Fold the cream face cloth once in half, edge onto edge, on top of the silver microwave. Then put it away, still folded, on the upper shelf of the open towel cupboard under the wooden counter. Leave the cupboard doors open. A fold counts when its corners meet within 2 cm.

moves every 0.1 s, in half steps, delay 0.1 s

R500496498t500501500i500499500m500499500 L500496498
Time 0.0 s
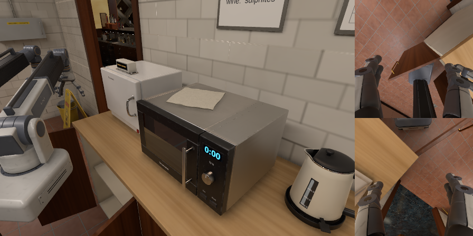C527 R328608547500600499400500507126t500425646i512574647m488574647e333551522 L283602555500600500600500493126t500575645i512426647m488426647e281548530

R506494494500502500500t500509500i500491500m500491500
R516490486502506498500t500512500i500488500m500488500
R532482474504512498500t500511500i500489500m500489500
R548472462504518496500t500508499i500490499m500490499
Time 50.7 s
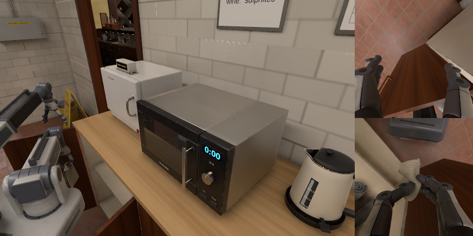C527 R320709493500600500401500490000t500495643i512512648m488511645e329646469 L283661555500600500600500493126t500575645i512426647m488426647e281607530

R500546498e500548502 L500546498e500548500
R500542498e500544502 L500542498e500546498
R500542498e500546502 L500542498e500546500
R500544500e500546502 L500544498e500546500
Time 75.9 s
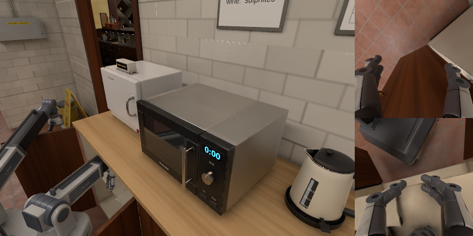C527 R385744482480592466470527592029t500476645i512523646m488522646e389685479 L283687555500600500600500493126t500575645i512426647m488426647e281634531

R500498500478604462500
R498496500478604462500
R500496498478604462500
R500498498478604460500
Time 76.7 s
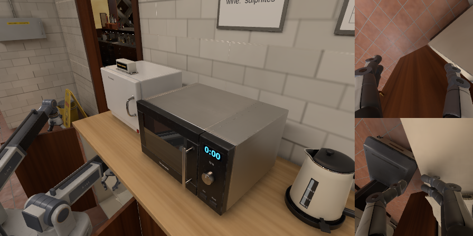C527 R385744482480592466593529521029t500476645i512523646m488523646e389685479 L283687555500600500600500493126t500575645i512426647m488426647e281634531

R500498498500504498500
hold
hold
R504496496500504494500
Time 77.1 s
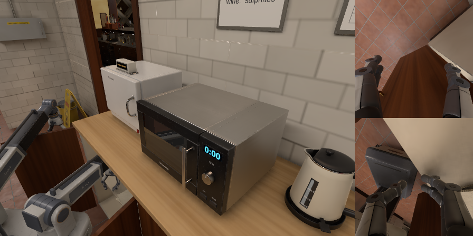C527 R385744482480592466595527516029t500476645i512523646m488523646e389685479 L283687555500600500600500493126t500575645i512426647m488426647e281634531

R510496492500510486500
R516494486498516478500
R520494482498520472500
R522494480498522468500
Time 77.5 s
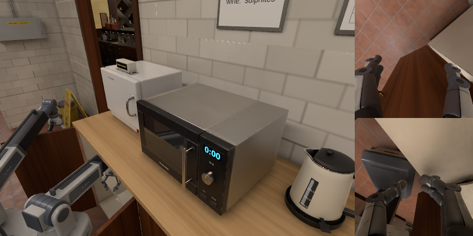C527 R388744480488593466598516508029t500476645i512523646m488523646e387684476 L283687555500600500600500493126t500575645i512426647m488426647e281634531

R524496480498522466500
R524496482498522466500
R522496482498522468500
R522496482498522468500
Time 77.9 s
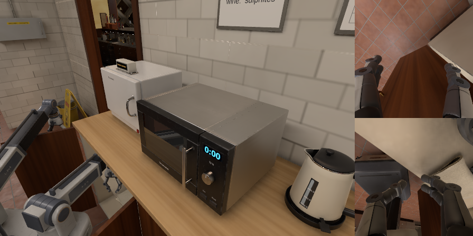C527 R393743476504594465599492492029t500476645i512523646m488523646e383684473 L283687555500600500600500493126t500575645i512426647m488426647e281634531

R522496482498522468500
R518496484498518474500
R512496488498512482500
R506496494498506490500
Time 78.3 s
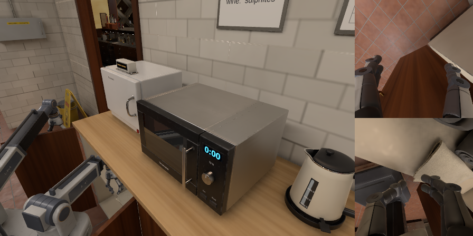C527 R398743472518591462594472478029t500476645i512523646m488523646e380685471 L283687555500600500600500493126t500575645i512426647m488426647e281634531

hold
hold
R502500498502500502500
R504504498504500502500
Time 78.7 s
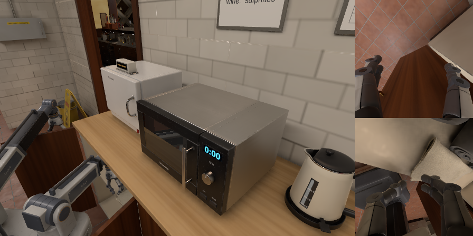C527 R398743472520590461592470477029t500476645i512523646m488523646e380685471 L283687555500600500600500493126t500575645i512426647m488426647e281634531

R506506498504500504500
R508508498506498504500
R510510496506498504500
R508510496506498504500
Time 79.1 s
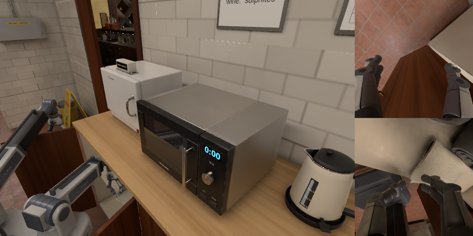C527 R400745472518592465593473476029t500476645i512523646m488523646e382686469 L283687555500600500600500493126t500575645i512426647m488426647e281634531

R506508498506500504500
R504504498504500504500
R504502498
hold
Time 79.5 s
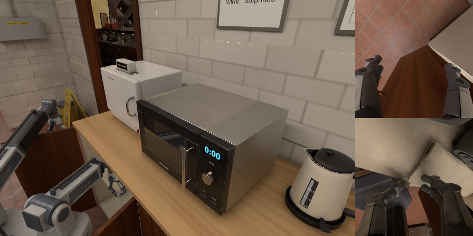C527 R401746472515593467594476476029t500476645i512523646m488523646e384686468 L283687555500600500600500493126t500575645i512426647m488426647e281634531

hold
hold
R500498498502500502500t500496500i500504500m500504500
R502498498504498504500
R504500500504498504500
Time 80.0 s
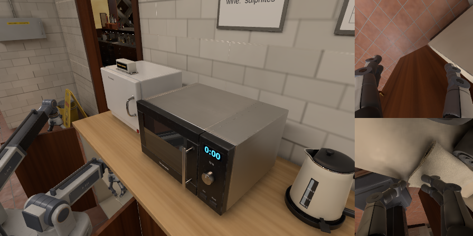C527 R401747471514594468594477476032t500475645i512524646m488524646e384686467 L283687555500600500600500493126t500575645i512426647m488426647e281634531

R502504500
R500504498
R500498500
hold
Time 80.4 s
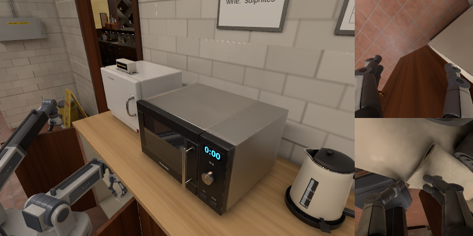C527 R402747472513594470595479476036t500473645i512526646m488526646e385686467 L283687555500600500600500493126t500575645i512426647m488426647e281634531

R500498498
hold
hold
hold
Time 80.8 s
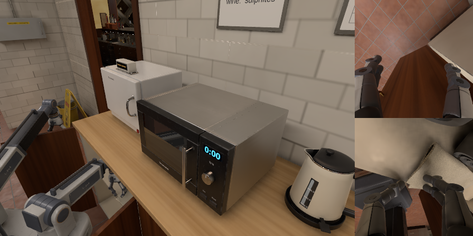C527 R402747472513594470595479476037t500473645i512527646m488527646e385686467 L283687555500600500600500493126t500575645i512426647m488426647e281634531

Rt500498500i500501500m500501500
R502498498t500496500i500503500m500503500
R504496498t500495501
R504496498
Rt500497501
hold
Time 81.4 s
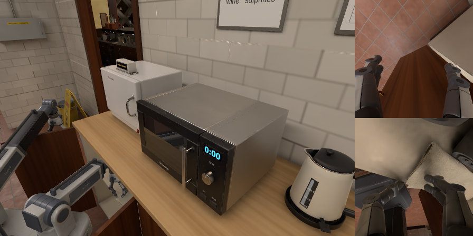C527 R402747471513594470595479476043t500469646i512529646m488529647e386686466 L283687555500600500600500493126t500575645i512426647m488426647e281634531

hold
R502500498t500505500i500496500m500495500
R504500498t500506500
R504500496i500496500m500495500
R504500496t500506499i500496500m500495500
R506498498t500506499i500496500m500495500
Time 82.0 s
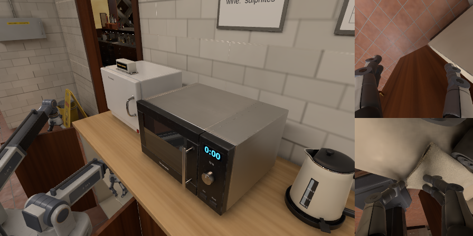C527 R403747471513594470595479476034t500474646i512526646m488525647e386686466 L283687555500600500600500493126t500575645i512426647m488426647e281634531

R506498498t500506500i500496500m500495500
R506498498i500496500m500495500
R504498498t500504500i500496500m500495500
R504496498t500505500i500496500m500495500
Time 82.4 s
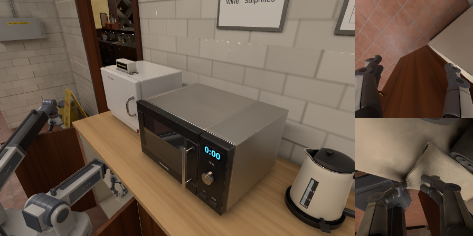C527 R404747471513594470595479476023t500480646i512521646m488519647e387686466 L283687555500600500600500493126t500575645i512426647m488426647e281634531

R504496498t500505500i500496500m500495500
R506496498t500505500i500496500m500495500
R506496498t500505500i500496500m500495500
R506496498t500505500i500496500m500495500
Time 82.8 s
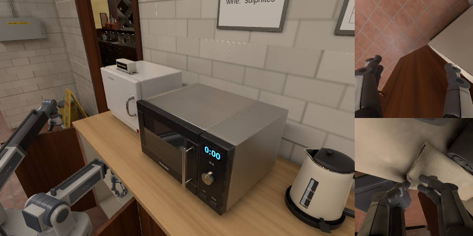C527 R405747470513594470595479476012t500486645i512517646m488513647e388686466 L283687555500600500600500493126t500575645i512426647m488426647e281634531

Rt500505500i500496500m500495500
R502498498t500505500i500496500m500495500
Rt500505500i500496500m500495500
Rt500505500i500496500m500495500
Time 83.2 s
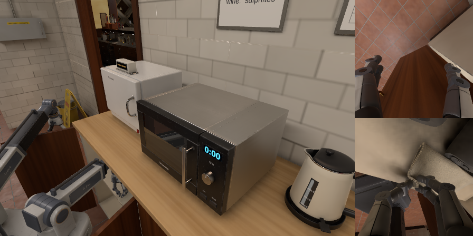C527 R406747470513594470595479476002t500491646i512512646m488508647e388686466 L283687555500600500600500493126t500575645i512426647m488426647e281634531

Rt500505500i500496501m500494500
Rt500506499i500495500m500493499
Rt500502499i500494500m500493499
Ri500493499m500496498
Rt500502496i500492494m500498496
Ri500494495
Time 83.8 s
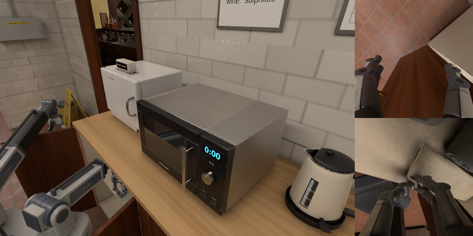C527 R406747470513594470595479476000t500491647i512508648m488506648e388686466 L283687555500600500600500493126t500575645i512426647m488426647e281634531

Ri500494495m500497496
Rm500494495
hold
Ri500495497
Rt500504499
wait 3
R500492498498500496500
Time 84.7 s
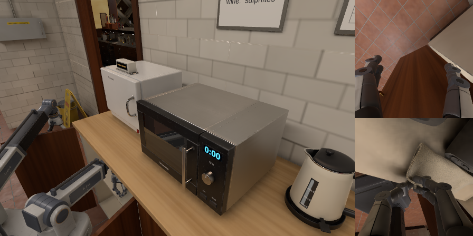C527 R406747470513594470595479476000t500491645i512506644m488505644e388686466 L283687555500600500600500493126t500575645i512426647m488426647e281634531

R500488496494500492500
R502480494488498486500
R502476492482496482500
R500474490482498482500
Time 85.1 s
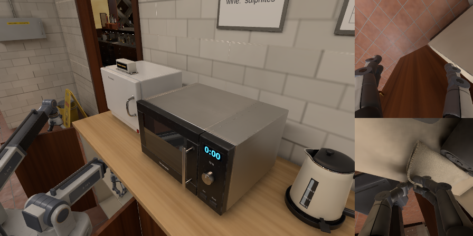C527 R407744469522590462593469480000t500491645i512506644m488505644e385685468 L283687555500600500600500493126t500575645i512426647m488426647e281634531

R498478488484498486500
R494488484488500494500
R490498482490502500500
R492500482494502502500
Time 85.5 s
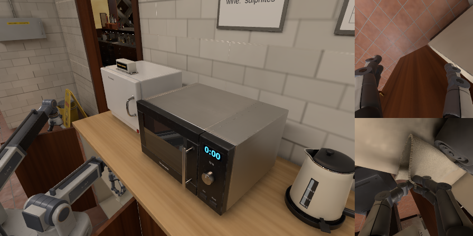C527 R406741466527585454591462483000t500491645i512506644m488505644e382686470 L283687555500600500600500493126t500575645i512426647m488426647e281634531

R494500486496502502500
R496500492
hold
hold
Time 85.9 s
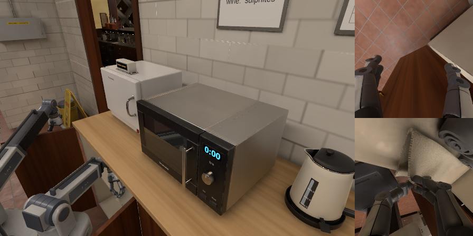C527 R405741464526584452591463483000t500491645i512506644m488505644e382687469 L283687555500600500600500493126t500575645i512426647m488426647e281634531

hold
R500500500504502508500
R500502500508502514500
R500506500514502522500
R500508500516504528500
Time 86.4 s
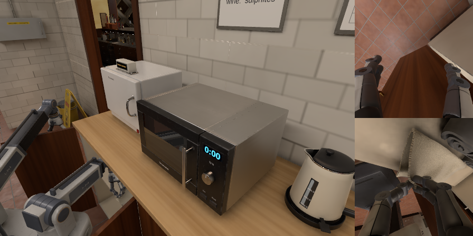C527 R404742465517589457594472480000t500491645i512506644m488505644e385685467 L283687555500600500600500493126t500575645i512426647m488426647e281634531

R500510500516504530500
R500510500516504528500
R500510500512502520500
R500508500506500512500
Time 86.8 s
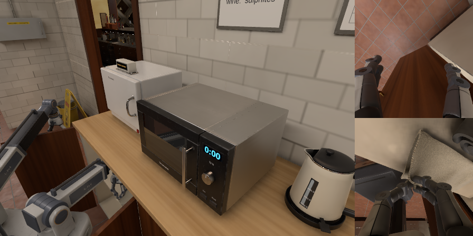C527 R404745465499594466597493476000t500491645i512505644m488505644e394685463 L283687555500600500600500493126t500575645i512426647m488426647e281634531

R500506500502500506500
R500504498
hold
hold
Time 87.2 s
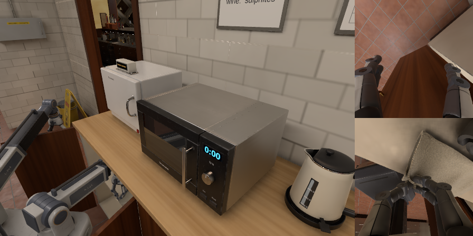C527 R404747465496594467597495476000t500491645i512505644m488505644e395686463 L283687555500600500600500493126t500575645i512426647m488426647e281634531

hold
R496498500t500489500i500515503m500516503
R494500502t500477500i500527503m500528503
R492500502t500471499i500532502m500534502
R492498500t500484500i500519501m500517501
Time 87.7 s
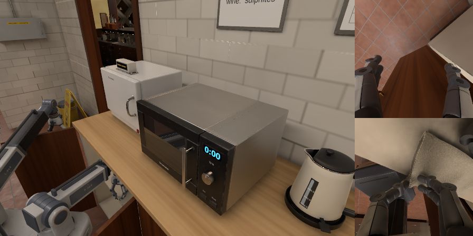C527 R403747465496594467597495476037t500472645i512525647m488527647e394686463 L283687555500600500600500493126t500575645i512426647m488426647e281634531

R492498500t500496500i500511500m500504500
R492498500
R492500502t500503500i500502500m500497500
R492498502i500500499m500498500
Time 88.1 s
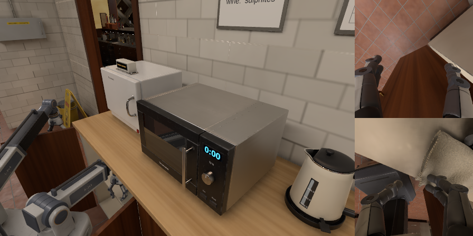C527 R401747466496594467597495476049t500468645i512536647m488531647e393686463 L283687555500600500600500493126t500575645i512426647m488426647e281634531

R496498504t500501500i500498500
R498498506i500497500
R498500508i500496500
R498498508i500496500
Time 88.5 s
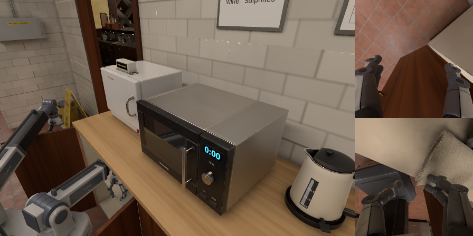C527 R401747467496594467597495476046t500469645i512533646m488530647e392686465 L283687555500600500600500493126t500575645i512426647m488426647e281634531

R500498506i500496500
R500498506i500496500
R502498506
R504498506
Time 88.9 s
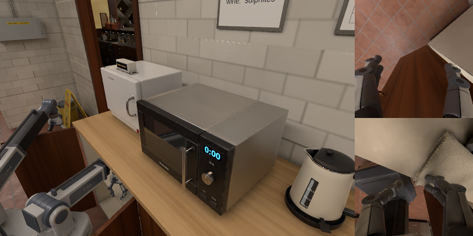C527 R401747469496594467597495476044t500469645i512530646m488530647e392686466 L283687555500600500600500493126t500575645i512426647m488426647e281634531

R504498504
hold
Ri500500501
hold
R500498498500500498500
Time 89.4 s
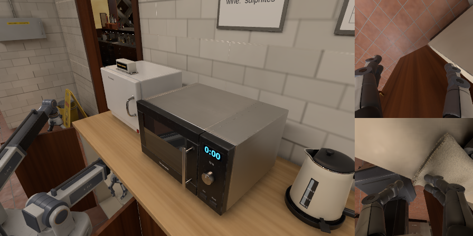C527 R401747469496594467597495476044t500469645i512529647m488530647e393686467 L283687555500600500600500493126t500575645i512426647m488426647e281634531

R498494498498500494500i500501500
R494490500494500488500
R488486500490502482500
R484484500488502478500
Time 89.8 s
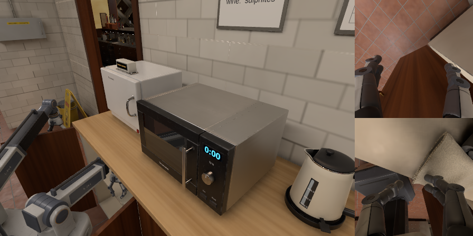C527 R400746469504593463596487475044t500469645i512529647m488530647e389686468 L283687555500600500600500493126t500575645i512426647m488426647e281634531

R480486496490500484500
R476492496
R478498496500500502500
R482502496504500508500
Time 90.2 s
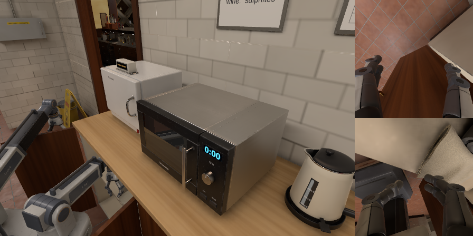C527 R396744469510591459595479476044t500469645i512530647m488530647e382685470 L283687555500600500600500493126t500575645i512426647m488426647e281634531

R490506496506500510500
R496506498506500510500
R500504498504500508500
hold
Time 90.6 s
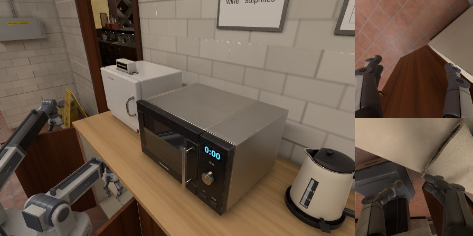C527 R394746468504593463596486476044t500469645i512530647m488530647e384686468 L283687555500600500600500493126t500575645i512426647m488426647e281634531

hold
R498498500
hold
R500502500
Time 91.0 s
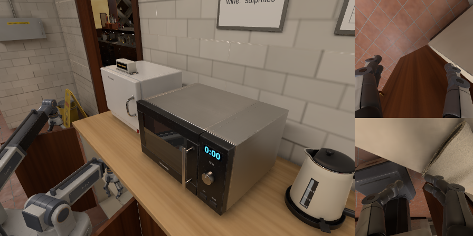C527 R394746468503593463596487476044t500469645i512530647m488530647e384686467 L283687555500600500600500493126t500575645i512426647m488426647e281634531

R500506498
R500506498
hold
R500502500
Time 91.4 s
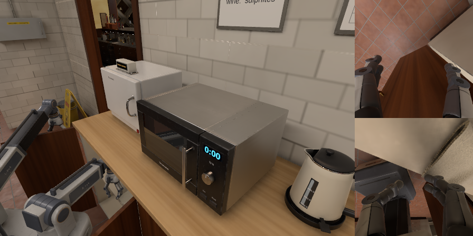C527 R394747468503593463596487476044t500469645i512530647m488530647e384687467 L283687555500600500600500493126t500575645i512426647m488426647e281634531

R500502500
R500502500
R500502498
hold
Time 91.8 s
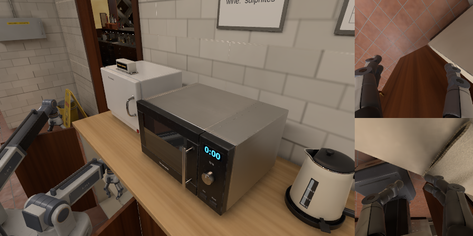C527 R394748468503593463596487476044t500469645i512530647m488530647e384687468 L283687555500600500600500493126t500575645i512426647m488426647e281634531

R500502500i500501500
R500502500
R500502498
R500498500
hold
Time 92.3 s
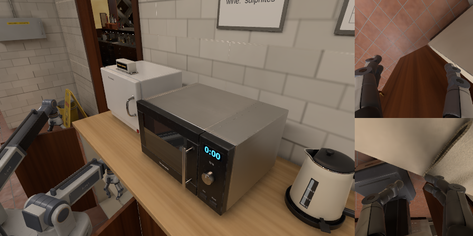C527 R394748468504593463596486476044t500469645i512530646m488530647e384688468 L283687555500600500600500493126t500575645i512426647m488426647e281634531

hold
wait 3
R500494498500500496500
R498488498498500494500
R496480500494504488500
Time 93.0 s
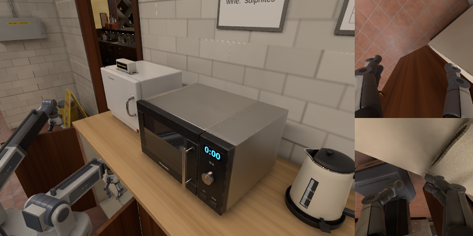C527 R394747468505593463596485476044t500469645i512530647m488530647e383687468 L283687555500600500600500493126t500575645i512426647m488426647e281634531

R494476500494508482500
R494476500496512476500
R494478498498516474500
R496480498500520472500
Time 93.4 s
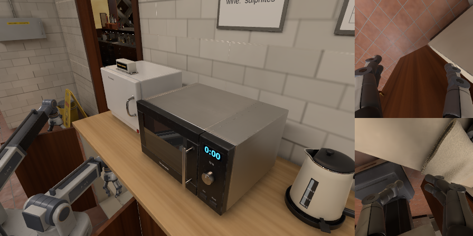C527 R394743468515590459591471470044t500469645i512530647m488530647e377685470 L283687555500600500600500493126t500575645i512426647m488426647e281634531

R496480498502522472500
R496480498502522472500
R494480496502522472500
R494482496502520470500
